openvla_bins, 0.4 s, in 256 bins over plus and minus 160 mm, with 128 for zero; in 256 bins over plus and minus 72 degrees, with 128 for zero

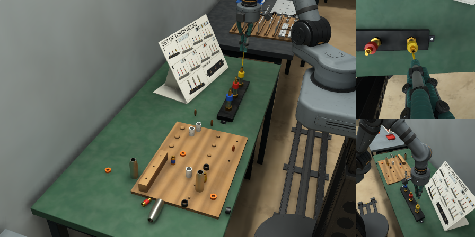R 296 -314 1618, 0 81 58, -37 -54 76, 7. Base. Camera 892, 0 -82 -58

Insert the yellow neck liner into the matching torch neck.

127 134 134 128 128 128 0 128 128 128
